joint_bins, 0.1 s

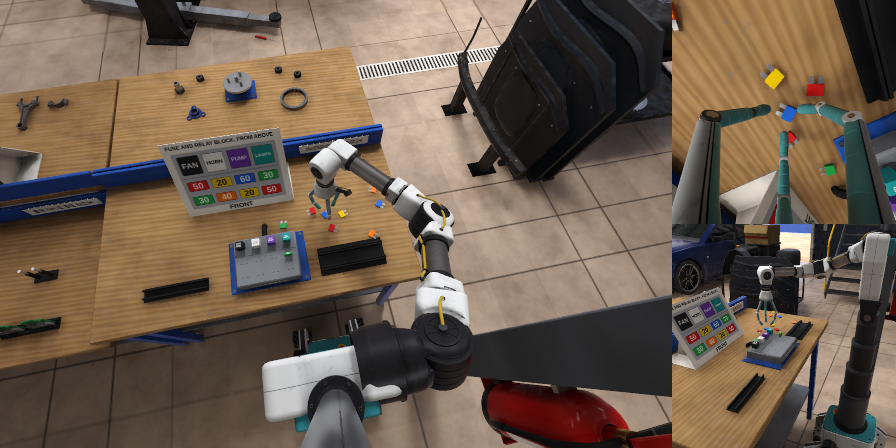R joints 59 25 -64 72 -120 91 99, 585 -77 43, 0 0 -100, -52 86 1, 47, tips 0 -30 200, 26 15 200, -26 15 200. Torso joints 490. Base. Camera 37 -17 1132, 40 -7 -91, -18 -98 0

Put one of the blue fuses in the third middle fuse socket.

127 128 127 126 128 126 122 68 128 128 128 128 128 128 128 128 128 128 128 128 128
